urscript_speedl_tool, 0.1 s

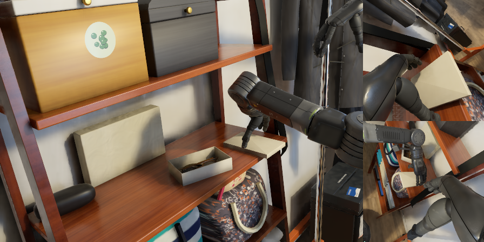R 437 192 967, 0 100 0, -100 0 0, 96, tips 15 -12 123, 21 106 124, 4 106 125, -13 107 122, -28 104 102. L 182 427 959, -18 96 20, -61 5 -79, 96, tips 15 19 118, 21 -110 121, 4 -112 121, -13 -115 117, -28 -112 97. Camera 466, -4 34 94, 99 11 0

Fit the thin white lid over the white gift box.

speedl(in_tool([0.000, 0.000, 0.000, 0.00, 0.00, 0.00]), a=5) # right
rq_move(0) # right
set_thumb([0.000, 0.000, 0.000]) # right
set_index([0.000, 0.000, 0.000]) # right
set_middle([0.000, 0.000, 0.000]) # right
set_ring([0.000, 0.000, 0.000]) # right
set_little([0.000, 0.000, 0.000]) # right
speedl(in_tool([-0.012, -0.016, 0.024, 0.05, -0.15, 0.33]), a=5) # left
rq_move(0) # left
set_thumb([0.000, 0.000, 0.000]) # left
set_index([0.000, -0.015, -0.003]) # left
set_middle([0.000, 0.000, 0.000]) # left
set_ring([0.000, 0.000, 0.000]) # left
set_little([0.000, 0.000, 0.000]) # left
